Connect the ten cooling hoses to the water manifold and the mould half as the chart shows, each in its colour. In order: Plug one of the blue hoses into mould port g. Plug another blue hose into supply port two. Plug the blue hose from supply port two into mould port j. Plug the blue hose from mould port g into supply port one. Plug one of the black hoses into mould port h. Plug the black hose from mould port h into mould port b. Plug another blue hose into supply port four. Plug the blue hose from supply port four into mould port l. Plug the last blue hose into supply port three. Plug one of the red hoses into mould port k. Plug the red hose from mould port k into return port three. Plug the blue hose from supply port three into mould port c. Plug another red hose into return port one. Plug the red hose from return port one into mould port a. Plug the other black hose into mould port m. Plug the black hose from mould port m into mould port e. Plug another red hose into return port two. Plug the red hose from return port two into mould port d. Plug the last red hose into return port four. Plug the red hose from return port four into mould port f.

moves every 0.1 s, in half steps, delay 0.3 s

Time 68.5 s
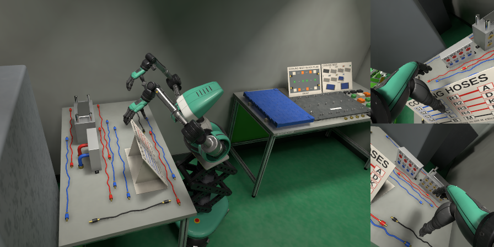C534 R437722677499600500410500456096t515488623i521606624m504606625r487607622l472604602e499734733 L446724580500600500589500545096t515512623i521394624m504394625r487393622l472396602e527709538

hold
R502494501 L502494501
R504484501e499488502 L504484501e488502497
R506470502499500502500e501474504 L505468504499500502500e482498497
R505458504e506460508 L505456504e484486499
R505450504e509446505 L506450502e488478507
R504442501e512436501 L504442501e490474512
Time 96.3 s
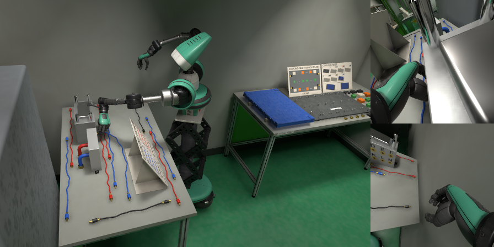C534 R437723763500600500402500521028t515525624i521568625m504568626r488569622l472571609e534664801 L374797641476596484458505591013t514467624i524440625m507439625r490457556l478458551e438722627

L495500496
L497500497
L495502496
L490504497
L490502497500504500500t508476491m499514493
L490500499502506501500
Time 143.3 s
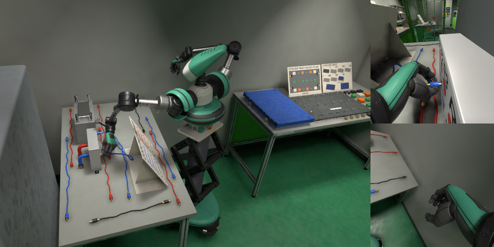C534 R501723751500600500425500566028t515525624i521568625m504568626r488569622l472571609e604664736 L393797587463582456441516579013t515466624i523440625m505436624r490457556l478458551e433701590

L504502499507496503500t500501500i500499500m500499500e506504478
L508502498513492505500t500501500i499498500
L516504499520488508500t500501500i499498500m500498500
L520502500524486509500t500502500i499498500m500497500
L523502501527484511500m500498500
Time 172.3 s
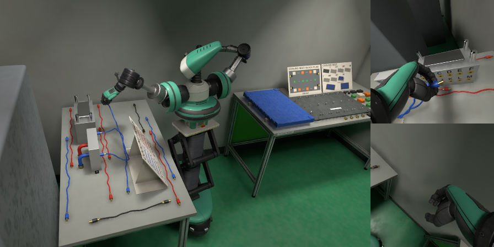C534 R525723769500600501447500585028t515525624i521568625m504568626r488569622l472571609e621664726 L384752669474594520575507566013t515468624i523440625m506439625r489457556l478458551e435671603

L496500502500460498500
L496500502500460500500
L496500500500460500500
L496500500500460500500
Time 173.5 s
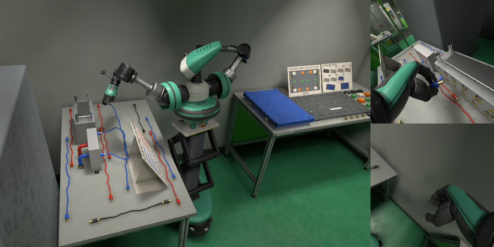C534 R525723769500600501447500585028t515525624i521568625m504568626r488569622l472571609e621664726 L381752669467594494499506600013t514468624i523440625m506439625r489457556l478458551e426674629

L498610500502482500500
L498614498502488500500
L500610498502488500500
L502590500500492500500
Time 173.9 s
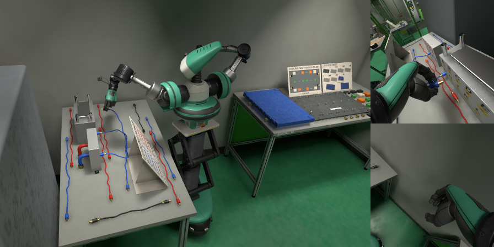C534 R525723769500600501447500585028t515525624i521568625m504568626r488569622l472571609e621664726 L381769669470594487478506597013t515468624i523440625m506439625r489457556l478458551e421683639

L500564500500494500500
L500534500
Lm499509496
Lt503485495i499508497m499508496
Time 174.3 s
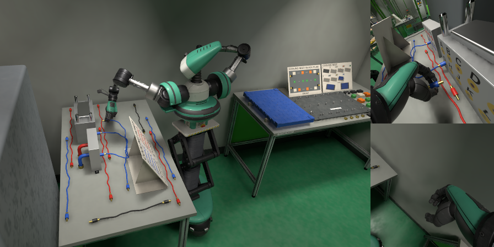C534 R525723769500600501447500585028t515525624i521568625m504568626r488569622l472571609e621664726 L381792668471594484470507595013t515468624i523440625m506439625r489457556l478458551e419694647

L502498500502500500500t502488497i499507498m500506497
L500494500
L500466500
L500436498t501487496
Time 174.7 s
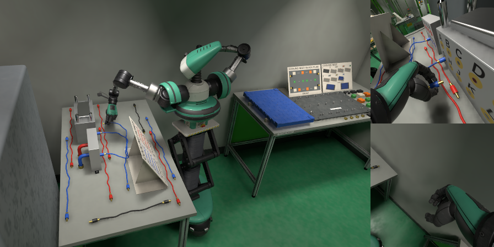C534 R525723769500600501447500585028t515525624i521568625m504568626r488569622l472571609e621664726 L381793668471594485470506595014t515468624i523440625m506440625r489457556l478458551e419695647

L502420498
L502424498t501485495e507468470
L502450500t502483495i499509497m499507497
Lt502482494i499510497m499508496
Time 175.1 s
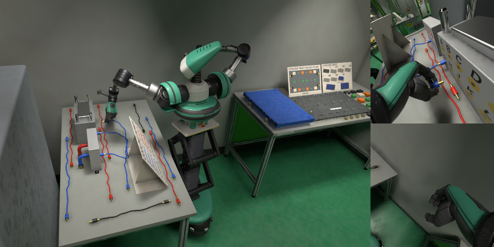C534 R525723769500600500447500585028t515525624i521568625m504568626r488569622l472571609e621664726 L381785668471595485470505595014t515469624i523440626m506440625r489457556l478458551e420688643

Lt502485495i499508497m499507497
Lt501488497i499507498m500506498
hold
Lt501487496 B503499500
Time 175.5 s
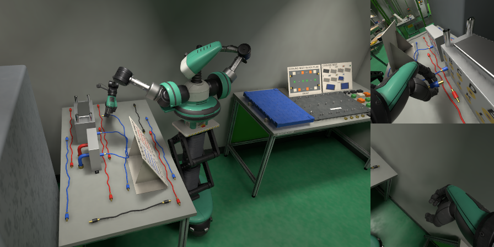C534 R525723769500600500447500585028t515525624i521568625m504568626r488569622l472571609e621664726 L381776668471595485469505595013t515468624i524440626m506439625r489457556l478458551e420686640

Lm500506497 B511497502
B521495504
B527493506
B528493505
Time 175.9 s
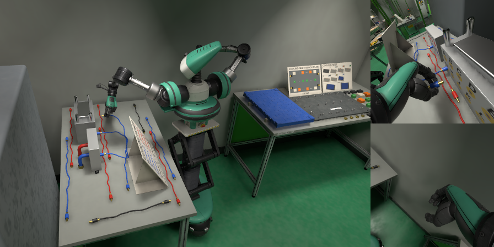C534 R525723769500600501447499585028t515525624i521568625m504568626r488569622l472571609e620664728 L381776668471595485469505595014t515468624i524441626m506439625r489457556l478458551e420686642

B523494504
B513497502
hold
Lt503488496
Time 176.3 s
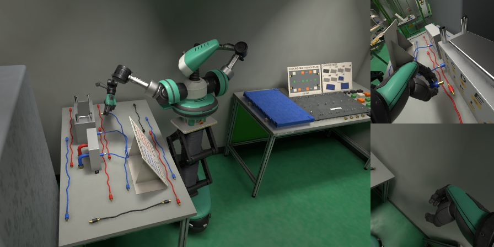C534 R520723781500600500446500584028t515525624i521568625m504568626r488569622l472571609e616664739 L377777678471594484468506595014t514468624i524441626m507439625r489457556l478458551e417686650

hold
hold
hold
hold
